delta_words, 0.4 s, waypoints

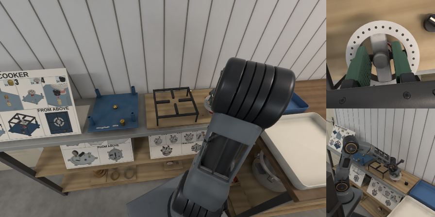R 255 513 530, -6 88 46, 99 1 12, 33. Base. Head -27 47. Camera 1408, 0 73 68, 100 0 0

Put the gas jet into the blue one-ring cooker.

R left 1 up 11 away 1 tipaway 0 open 1
